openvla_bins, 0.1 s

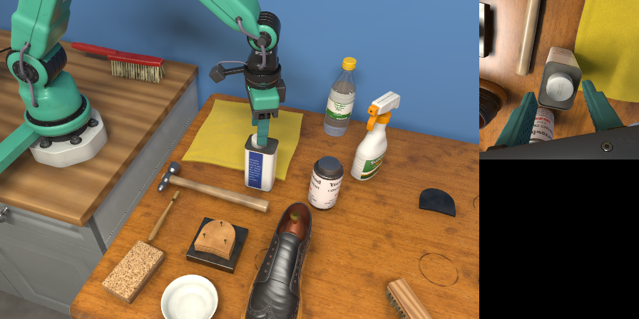R 42 -63 824, 0 71 70, -14 -70 70, 53. Camera 1498, 0 -71 -70

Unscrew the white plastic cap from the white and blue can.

128 131 131 128 128 128 116
